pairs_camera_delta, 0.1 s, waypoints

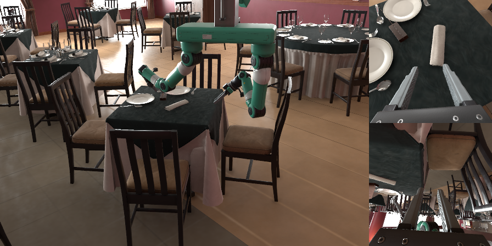R 202 -141 2218, -68 59 44, -20 42 -88, 31. L -187 -235 2529, 37 50 78, 83 20 -52, 55. Base. Camera 1757, -4 -91 -42

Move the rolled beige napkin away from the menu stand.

R: position x=+1 y=+23 z=+11 rotation rx=+0.0 ry=-0.1 rz=+0.2 | L: position x=+1 y=+23 z=+11 rotation rx=+0.0 ry=-0.4 rz=-0.1
